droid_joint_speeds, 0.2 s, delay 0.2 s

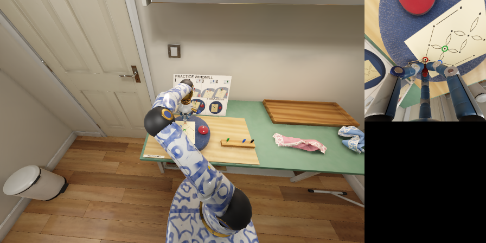R joints -54 60 -68 87 -123 -73 44, 566 129 911, 0 0 -100, -41 91 0, 8, tips 0 -12 147, 10 5 147, -11 6 146. Torso joints 521. Base. Head 0 50. Camera 17 151 1540, 64 0 -77, 0 -100 0

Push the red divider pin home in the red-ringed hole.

[-0.01, -0.04, -0.03, -0.02, -0.03, -0.04, 0.02, 1.00, 0.005, 0.000, 0.001, 0.000, 0.000, 0.000, 0.000, 0.000, 0.000, 0.000, 0.000, 0.000, 0.00, 0.00, 0.00]
